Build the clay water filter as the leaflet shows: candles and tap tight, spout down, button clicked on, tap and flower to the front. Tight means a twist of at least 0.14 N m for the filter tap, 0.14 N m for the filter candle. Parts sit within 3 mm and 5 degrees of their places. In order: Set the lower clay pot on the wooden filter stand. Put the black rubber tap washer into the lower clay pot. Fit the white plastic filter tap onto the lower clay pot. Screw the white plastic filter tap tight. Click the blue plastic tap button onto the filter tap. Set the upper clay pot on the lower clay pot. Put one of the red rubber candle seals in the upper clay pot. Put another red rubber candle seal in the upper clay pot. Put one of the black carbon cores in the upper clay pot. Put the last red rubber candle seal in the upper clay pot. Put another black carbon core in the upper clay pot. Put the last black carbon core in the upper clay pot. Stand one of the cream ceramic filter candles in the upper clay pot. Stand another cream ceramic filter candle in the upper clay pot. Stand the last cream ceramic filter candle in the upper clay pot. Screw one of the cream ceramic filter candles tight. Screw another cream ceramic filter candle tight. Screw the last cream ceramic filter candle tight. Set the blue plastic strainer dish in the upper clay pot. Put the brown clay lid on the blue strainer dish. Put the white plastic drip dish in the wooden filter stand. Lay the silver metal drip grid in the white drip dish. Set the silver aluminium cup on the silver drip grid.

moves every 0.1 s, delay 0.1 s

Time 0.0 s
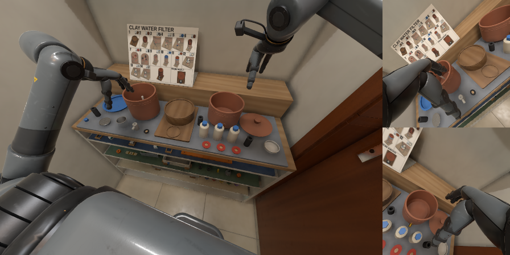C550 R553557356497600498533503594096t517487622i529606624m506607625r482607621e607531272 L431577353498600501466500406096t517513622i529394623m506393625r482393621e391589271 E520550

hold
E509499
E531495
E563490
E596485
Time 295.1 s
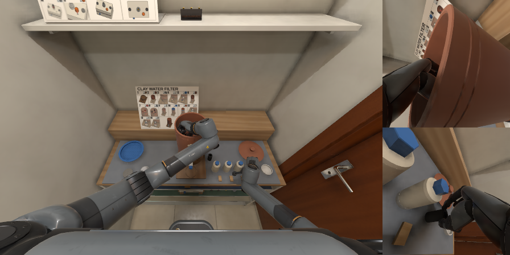C550 R599700333543590497525492596013t517526624i525565625m506545564r486543556e596615237 L490648359454588490541511409020t517479624i526428625m506456574r487460566e457612277 E500550

R500489501 L500488500
R500486500 L500485499
R499484500 L500483499
R498482500 L500481500
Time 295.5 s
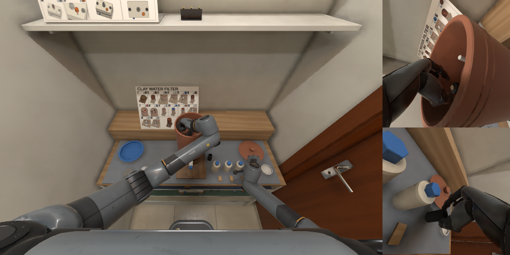C550 R599694334542590497525491597013t517526624i525565625m506545564r486543556e598613235 L490641359454588490541511409020t517479624i526428625m506456574r487460566e457611278 E500550

R499479501 L499480500
R498474502 L499479499500502501500e495497506
R496470503500499500500 L500478499500504501500
R495465503 L500477499499505500500
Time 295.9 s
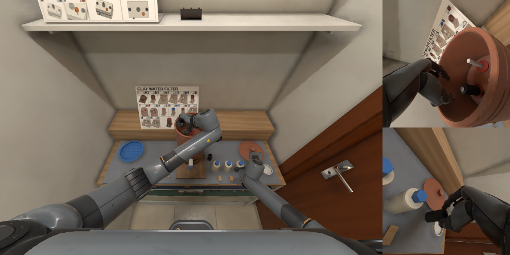C550 R598683334542591498524491597013t517526624i525565625m506545564r486543556e601611233 L490632359453588492538511408020t517479624i526428625m506456574r487460566e455610280 E500550

R494461503e510492498 L499476498500506500500
R492460504e510492501 L497478496500507500500
R489459505500499500500 L494480495500507500500
R487458507 L490484493500507500500
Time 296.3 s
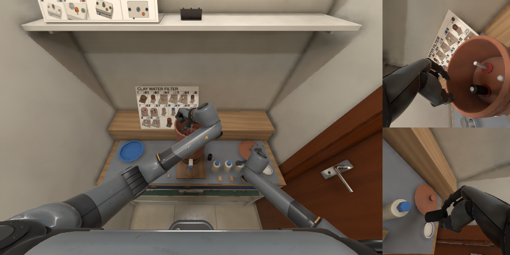C550 R594666336542591498523491597013t517526624i525565625m506545564r486543556e605608232 L489622358453588496528511405020t517479624i526428625m506456574r487460566e451610281 E500550

R485458508499499500500 L486489490500507500500
R482458510499498500500 L482494487500507500500
R479459511500498500500 L479497484500508500500
R478459511500498500500e499501522 L477499483499508500500
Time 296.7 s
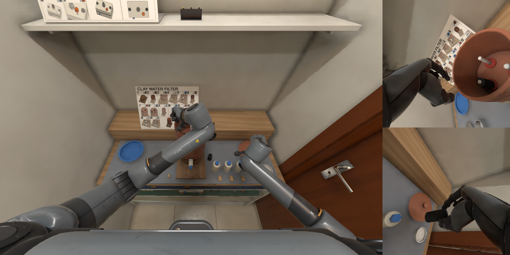C550 R587647340542591499520492598013t517526624i525565625m506545564r486543556e605608237 L482619352453588502517512402020t517479624i526428625m506456574r487460566e442613276 E500550

R477459512500498499500e498500526 L476499483499508501500
R477460512500498499500 L476500483500508501500
R476462512 L477502482500508500500
R473465511500498500500 L479504481500508500500
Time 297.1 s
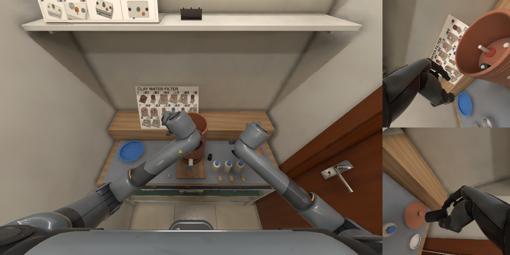C550 R577629345543590500518491598013t517526624i525565625m506545564r486543556e602609249 L471619344453588508504511401020t517479624i526428625m506456574r487460566e429616266 E500550

R469469510 L482505482500508500500e472501477
R466474510499498500500 L485509481500508500500
R462479511499498500500 L488512481499507500500
R459482511500498500500e477499534 L490514481499507500500
